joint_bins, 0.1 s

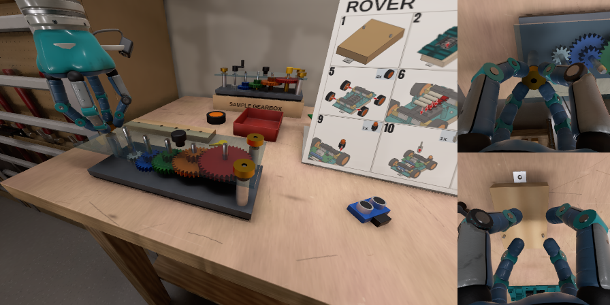R joints 53 98 -52 91 101 -87 -42, 406 -562 139, 0 0 -100, 62 78 0, 37, tips 0 -25 123, 26 0 123, 0 25 123, -25 0 123. L joints 63 95 -66 140 -89 76 20, 301 343 85, 1 -1 -100, 76 -65 1, 19, tips 0 15 124, 16 0 123, 0 -17 123, -17 0 123. Torso joints 403. Base. Head 26 33. Camera 158 39 195, 75 37 -55, 44 -90 0

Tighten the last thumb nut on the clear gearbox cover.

128 128 128 128 128 128 128 75 128 128 128 128 128 128 128 128 128 128 128 128 127 128 129 128 128 129 94 9 128 128 128 128 128 128 128 128 128 128 128 128 128 128 128 128 128 128
